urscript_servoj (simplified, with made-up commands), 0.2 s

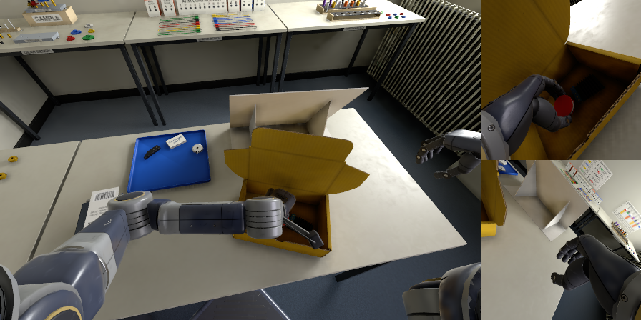R joints 102 88 -83 89 115 -64 -42, 410 -477 1051, 8 4 -100, 90 42 9, 32, tips 15 23 124, 21 70 125, 4 70 125, -12 71 122, -27 73 109. L joints 4 47 -86 105 16 -84 60, 346 -117 889, -1 0 -100, -85 53 1, 39, tips 15 -18 124, 25 -73 125, 5 -72 125, -10 -42 56, -22 -42 51. Torso joints 605. Base. Head 0 52. Camera 108 -2 1459, 62 0 -79, 0 -100 0
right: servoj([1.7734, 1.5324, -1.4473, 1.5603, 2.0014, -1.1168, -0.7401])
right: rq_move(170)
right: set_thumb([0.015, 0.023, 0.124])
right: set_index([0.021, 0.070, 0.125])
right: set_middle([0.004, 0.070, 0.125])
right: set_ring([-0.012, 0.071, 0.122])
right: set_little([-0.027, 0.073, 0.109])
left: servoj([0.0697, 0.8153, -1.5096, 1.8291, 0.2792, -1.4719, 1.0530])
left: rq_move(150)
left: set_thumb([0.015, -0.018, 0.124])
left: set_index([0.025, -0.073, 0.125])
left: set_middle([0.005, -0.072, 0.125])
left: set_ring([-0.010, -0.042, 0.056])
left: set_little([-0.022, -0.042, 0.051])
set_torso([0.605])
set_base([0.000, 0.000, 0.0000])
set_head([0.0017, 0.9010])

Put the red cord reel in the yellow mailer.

right: servoj([1.7731, 1.5325, -1.4468, 1.5594, 2.0021, -1.1176, -0.7404])
right: rq_move(172)
right: set_middle([0.004, 0.070, 0.126])
right: set_ring([-0.012, 0.070, 0.122])
right: set_little([-0.027, 0.072, 0.109])
left: servoj([0.0937, 0.7828, -1.5480, 1.8039, 0.2424, -1.4233, 1.0554])
left: rq_move(189)
left: set_thumb([0.016, -0.041, 0.119])
left: set_index([0.022, -0.061, 0.122])
left: set_middle([0.005, -0.061, 0.122])
left: set_ring([-0.011, -0.043, 0.056])
left: set_little([-0.021, -0.042, 0.051])
set_base([0.000, 0.000, 0.0002])
set_head([0.0041, 0.8984])
